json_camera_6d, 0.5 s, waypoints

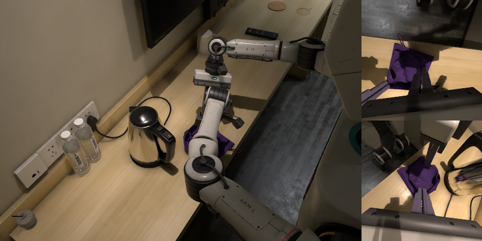R 92 -16 1224, -14 92 36, -99 -11 -11, 3. L 77 91 1152, -11 60 79, -30 74 -60, 5. Camera 1739, -5 -66 -75
{"right": {"position": [0.092, -0.016, 1.224], "rotation": [0.064, 0.376, -0.925, -0.988, -0.108, -0.113], "gripper": 0.003}, "left": {"position": [0.077, 0.091, 1.152], "rotation": [0.948, 0.302, -0.103, -0.301, 0.739, -0.603], "gripper": 0.005}}

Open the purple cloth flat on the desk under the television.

{"right": {"position": [0.092, -0.016, 1.223], "rotation": [0.064, 0.376, -0.924, -0.988, -0.108, -0.112], "gripper": 0.006}, "left": {"position": [0.077, 0.121, 1.157], "rotation": [0.962, 0.193, -0.194, -0.273, 0.731, -0.626], "gripper": 0.000}}
